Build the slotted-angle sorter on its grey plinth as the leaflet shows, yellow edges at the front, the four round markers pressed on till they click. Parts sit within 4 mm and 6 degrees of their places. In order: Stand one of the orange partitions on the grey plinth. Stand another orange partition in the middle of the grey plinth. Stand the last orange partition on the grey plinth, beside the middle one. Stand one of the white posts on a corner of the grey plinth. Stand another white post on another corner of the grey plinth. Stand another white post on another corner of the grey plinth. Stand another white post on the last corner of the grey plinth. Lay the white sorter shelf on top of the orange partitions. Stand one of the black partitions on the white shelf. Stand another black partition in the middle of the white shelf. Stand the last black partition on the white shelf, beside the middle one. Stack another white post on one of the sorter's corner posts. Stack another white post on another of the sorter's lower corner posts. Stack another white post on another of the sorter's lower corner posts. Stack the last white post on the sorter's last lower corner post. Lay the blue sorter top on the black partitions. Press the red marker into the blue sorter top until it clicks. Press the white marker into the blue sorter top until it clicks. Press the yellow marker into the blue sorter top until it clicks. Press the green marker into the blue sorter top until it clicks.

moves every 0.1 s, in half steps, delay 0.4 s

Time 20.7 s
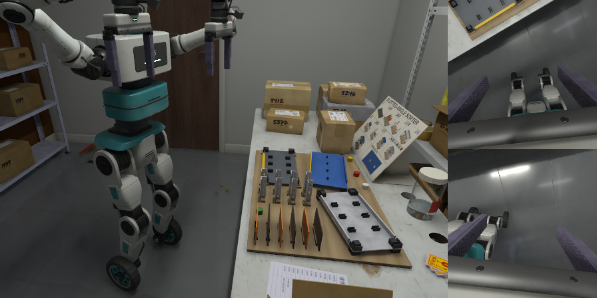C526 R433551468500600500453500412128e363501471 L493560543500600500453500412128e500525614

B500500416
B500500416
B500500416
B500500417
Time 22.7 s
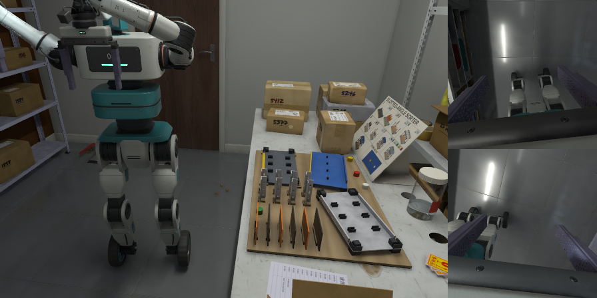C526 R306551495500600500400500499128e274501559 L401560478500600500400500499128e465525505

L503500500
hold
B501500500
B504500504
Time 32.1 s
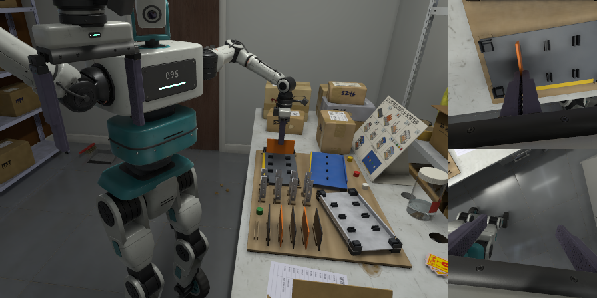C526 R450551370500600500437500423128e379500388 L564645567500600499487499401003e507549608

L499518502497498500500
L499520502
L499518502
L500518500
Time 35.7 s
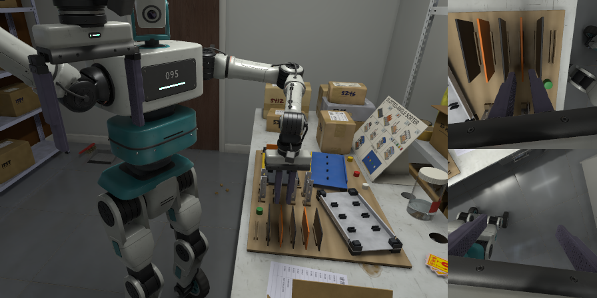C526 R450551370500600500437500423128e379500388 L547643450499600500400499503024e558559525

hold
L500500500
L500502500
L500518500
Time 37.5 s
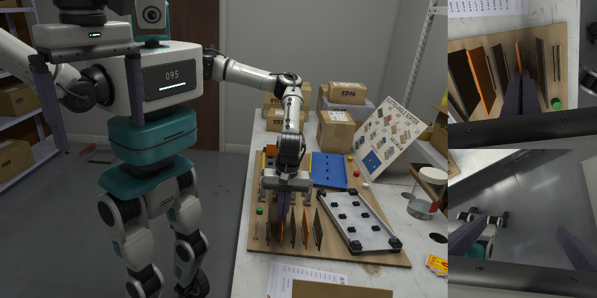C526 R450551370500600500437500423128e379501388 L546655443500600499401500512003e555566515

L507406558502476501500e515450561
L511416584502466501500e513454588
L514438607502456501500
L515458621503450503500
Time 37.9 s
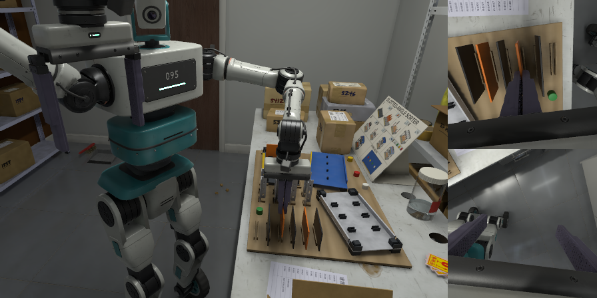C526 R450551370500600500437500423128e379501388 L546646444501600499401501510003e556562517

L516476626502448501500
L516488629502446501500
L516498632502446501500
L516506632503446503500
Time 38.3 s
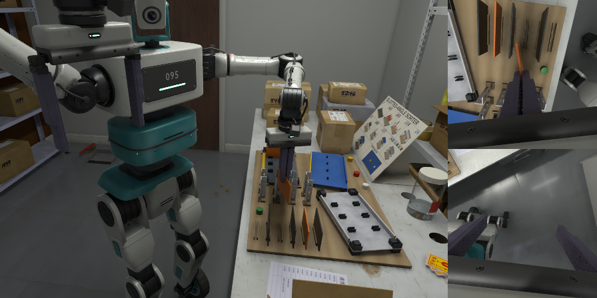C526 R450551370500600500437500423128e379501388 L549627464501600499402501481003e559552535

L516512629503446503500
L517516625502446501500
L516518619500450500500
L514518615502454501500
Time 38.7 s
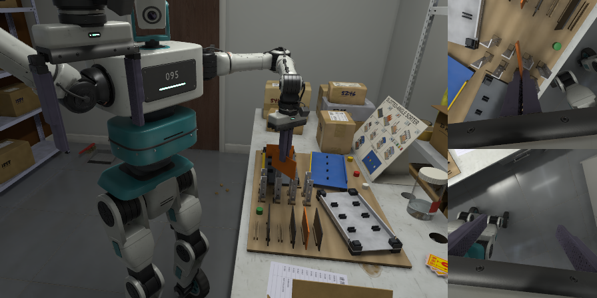C526 R450551370500600500437500423128e379501388 L553624492501600499417500445003e553551564

L512520608502456501500
L513526601502458501500
L512530593501460498500
Re498500499 L511534584501464498500e445498533
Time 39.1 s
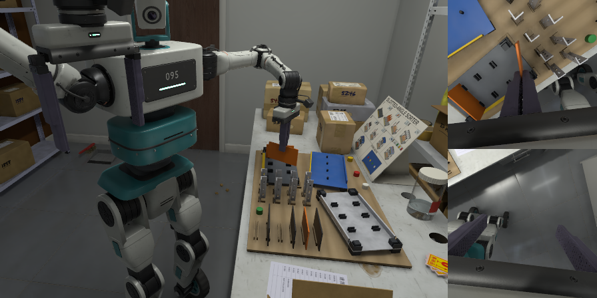C526 R450551370500600500437500423128e379501388 L557628518500600499444499417003e537552588

L510540573500470500500e460500524
L509546559500476500500e473500514
L504546537503486500500
L502536517501494498500
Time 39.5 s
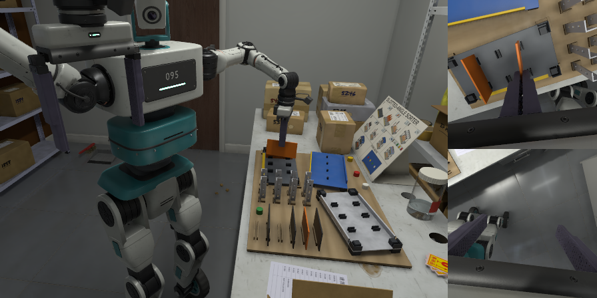C526 R450551370500600500437500423128e379501388 L559633537500600499469499405003e521551601

L501520506
L502506501500498500500
L500500500
hold
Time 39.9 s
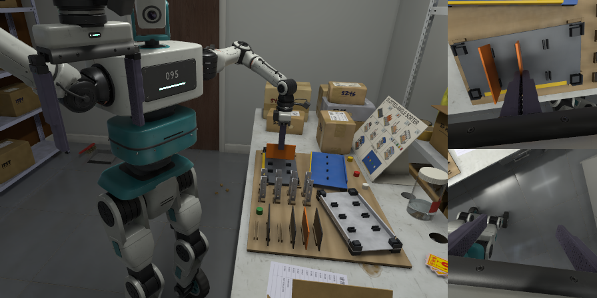C526 R450551370500600500437500423128e379501388 L561643550500600500487500401003e515551604

L500502500
L500510500
L500518500
L502518501
L502516501500498500500
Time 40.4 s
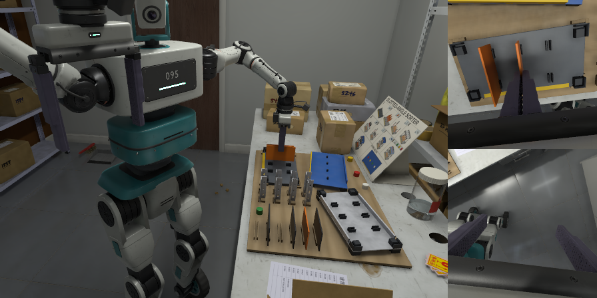C526 R450551370500600500437500423128e379501388 L561645551500600500488500401003e516550604

L500518500
L500518500500500500517
L500510500
hold
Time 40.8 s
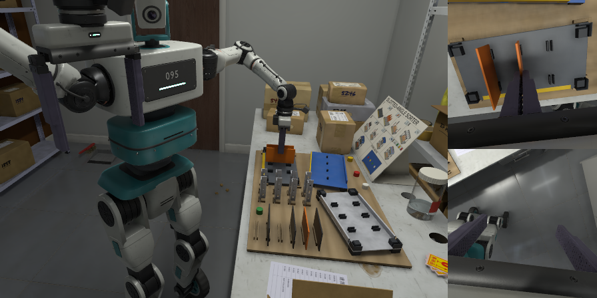C526 R450551370500600500437500423128e379501388 L561648551500600500488500401003e517550603

L500502500
hold
hold
hold
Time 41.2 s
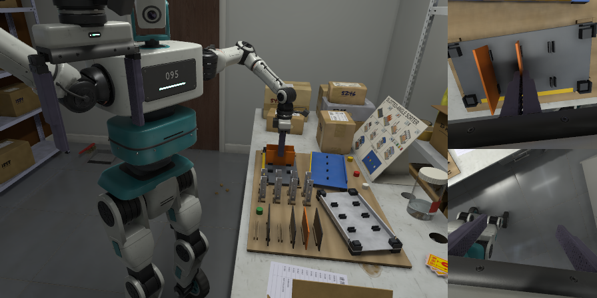C526 R450551370500600500437500423128e379501388 L562651551500600500489500401003e518550603

hold
L500478500
L500458497500502500504
L500448482500508500500
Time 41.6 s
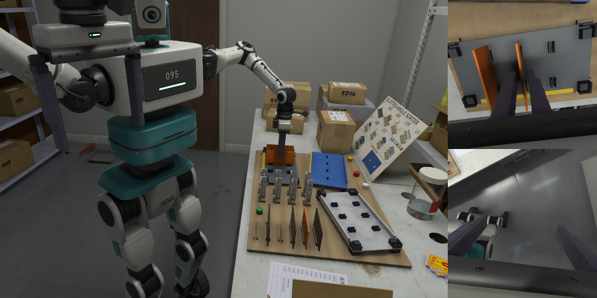C526 R450551370500600500437500423128e379501388 L561651551500600500489500401020e518550603

L502448460500516500500
L505456424500530500500
L505468393500542500500
L504480374500550500500
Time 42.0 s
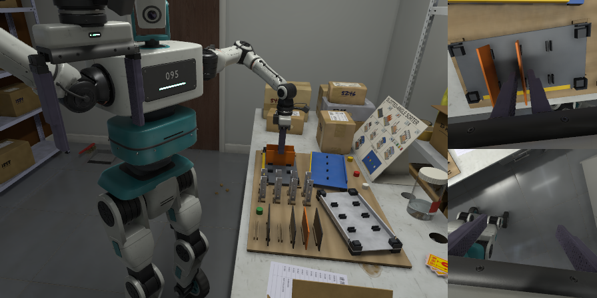C526 R450551370500600500437500423128e379501388 L561647551500600500488500401020e517550604

L505492370500554500500
L507500369500556500500e597508406
L507504369500554500500e588502396
L507506369500554500500
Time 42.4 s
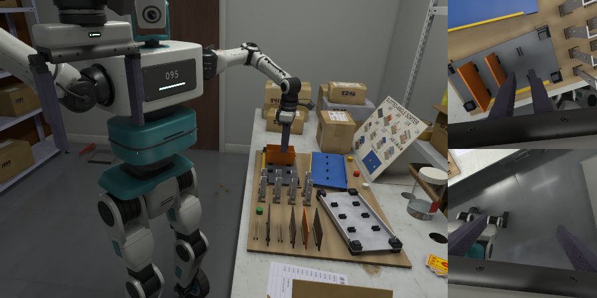C526 R450551370500600500437500423128e379501388 L562637532500600500463500407024e525551598

L504512369499554502500
L504512372497552500500
L506512376498550499500
L505512380498548499500e526506389
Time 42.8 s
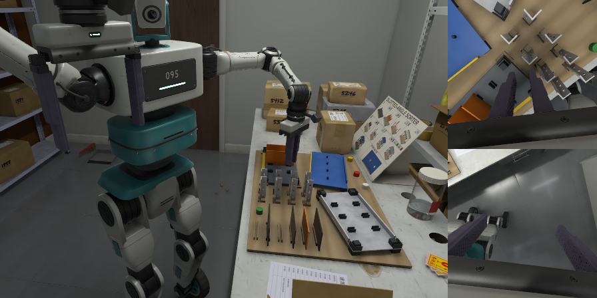C526 R450551370500600500437500423128e379500388 L563637503500600501429501430024e545553578

L506512386498546499500e515508393
L506512394498544499500e506510401
L505514399497542500500e498510401
L505516406498538499500
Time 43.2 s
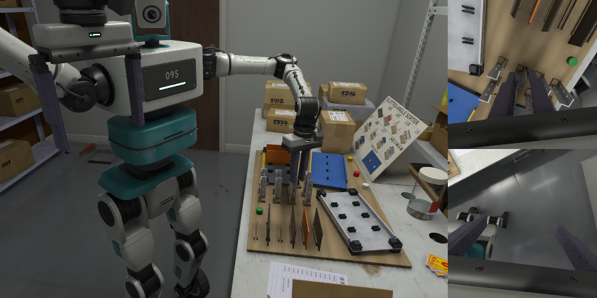C526 R450551370500600500437500423128e379500388 L564640476499600501407500463024e557555551

L504518416497534497500
L504518439497526497500
L504516460498516499500
L502512481
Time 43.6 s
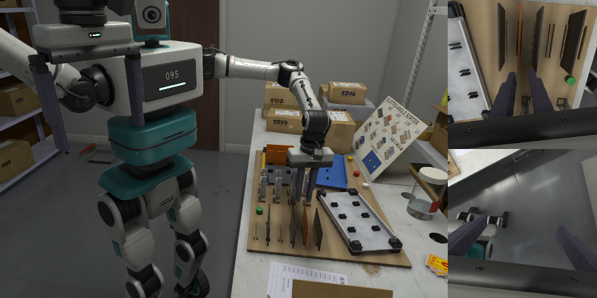C526 R450551370500600500437500423128e379501388 L564642453499600501400499495024e558557528

L501506496498502499500
hold
hold
L502518501
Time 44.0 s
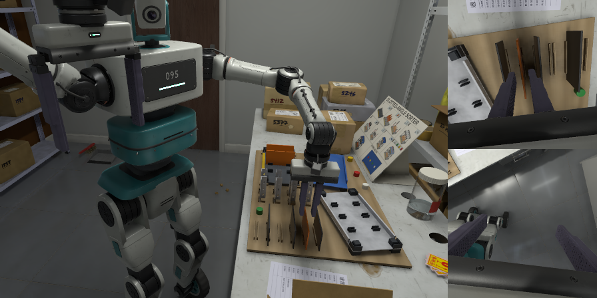C526 R450551370500600500437500423128e379501388 L565646440500600501401500512024e555560513

L503534500
L500540500
L500534500500500500476
L498520499
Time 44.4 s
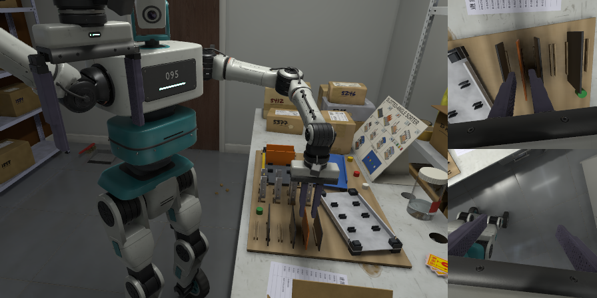C526 R450551370500600500437500423128e379501388 L565647440500600500401500512024e555561513

hold
L500500500
hold
hold
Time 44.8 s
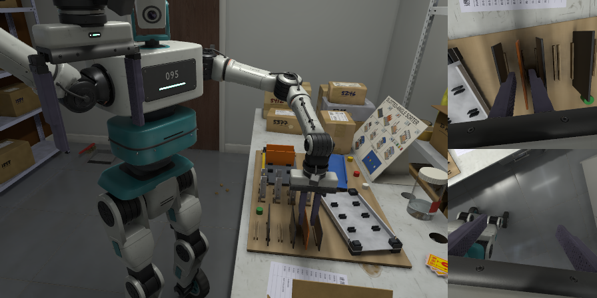C526 R450551370500600500437500423128e379501388 L565654441500600500401500512024e554565512

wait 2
L500480500
L500456503
L500424513500494500500e512458523
L499404530500486500500e517444537
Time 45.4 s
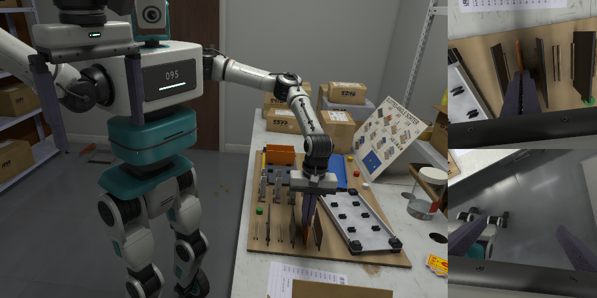C526 R450551370500600500437500423128e379501388 L565655440500600500401500512003e554565512

L497406554500474500500
L494424580502462501500
L491448606500450503500
L490468623500440503500
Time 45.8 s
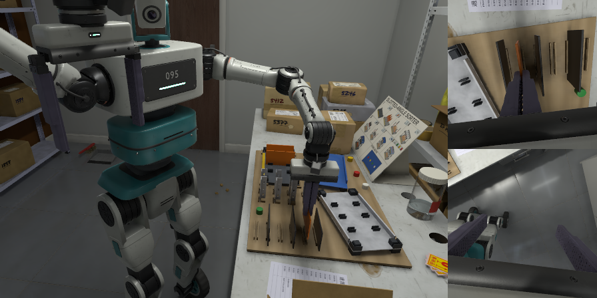C526 R450551370500600500437500423128e379501388 L565643442501600499400501509003e555560514

L491482635502436504500
L490490636502436504500e473490628
L490492636502436501500
L490492636502434501500
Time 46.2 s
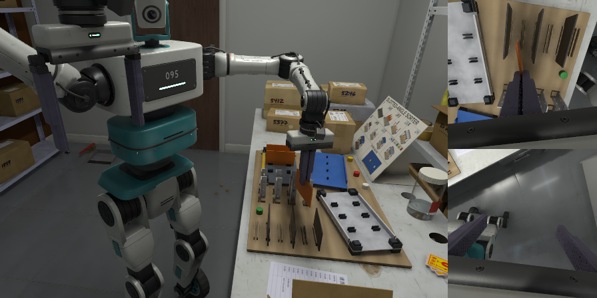C526 R450551370500600500437500423128e379501388 L564628461501600499402501478003e559551533

L490494636503434503500
L491496632503436503500
L490506626502440501500
L492518617502444501500
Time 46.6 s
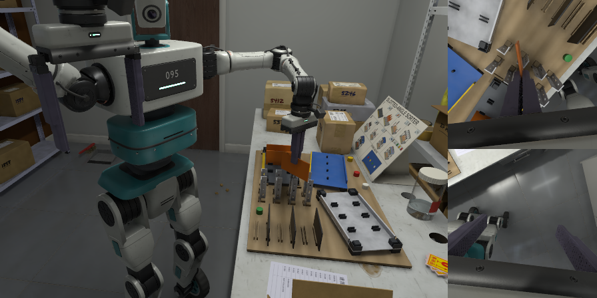C526 R450551370500600500437500423128e379500388 L562625487501600499420500440003e554550562

L493536597502452501500
L494552577502462501500
L495564553500474500500
L499566533500484500500
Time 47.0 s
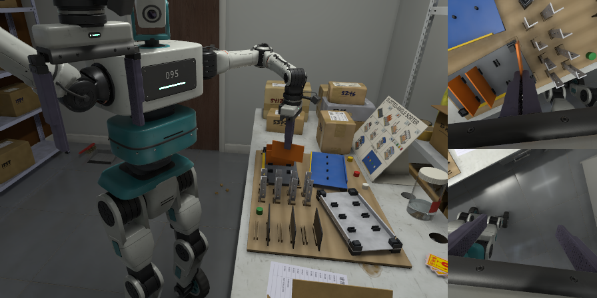C526 R450551370500600500437500423128e379500388 L560625518501600499461500408003e538551587

L500558516
L501542506500498500500
L499522502
hold
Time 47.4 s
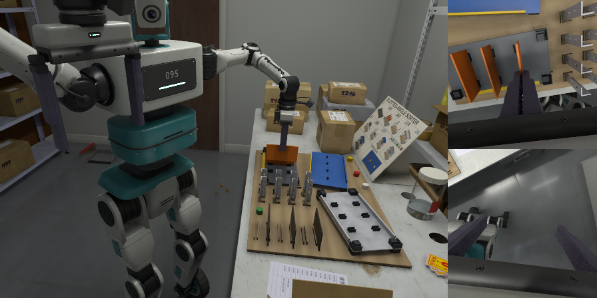C526 R450551370500600500437500423128e379500388 L559637533500600499486499401003e526551598

L500500500
hold
hold
L502510501
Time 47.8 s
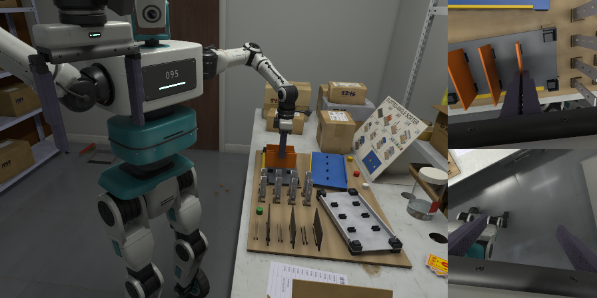C526 R450551370500600500437500423128e379500388 L559645535500600500488500401003e527551597

L502520501501500498500
L500520500
L500516500
L500518500
L500518500500500500517
